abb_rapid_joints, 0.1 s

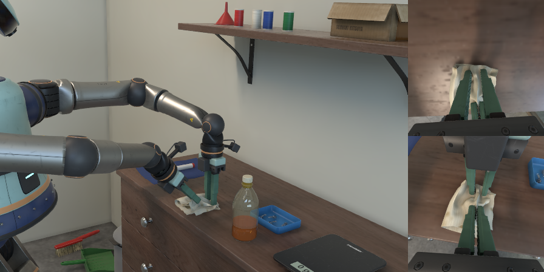R joints 83 -23 -107 56 -121 39 49, 481 291 34, 45 54 -71, 77 -64 0, 4. L joints 89 49 -102 75 -86 76 74, 521 334 17, 2 -2 -100, 75 -66 3, 17. Torso joints 303. Camera 727 -935 581, -17 95 -28, 98 19 3
T_ROB_R: MoveAbsJ [82.9,-23.2,-107.1,56.0,-121.1,38.9,49.4], vmax, fine, tool0;
T_ROB_R: g_MoveTo 3.6;
T_ROB_L: MoveAbsJ [89.4,49.2,-102.1,75.0,-86.1,76.4,73.9], vmax, fine, tool0;
T_ROB_L: g_MoveTo 16.6;
Set_torso [303.4];

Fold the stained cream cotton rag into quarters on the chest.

T_ROB_R: MoveAbsJ [82.9,-23.3,-107.1,55.9,-121.1,38.9,49.4], vmax, fine, tool0;
T_ROB_R: g_MoveTo 6.0;
T_ROB_L: MoveAbsJ [89.2,49.2,-102.2,74.9,-86.2,76.1,73.9], vmax, fine, tool0;
T_ROB_L: g_MoveTo 28.6;
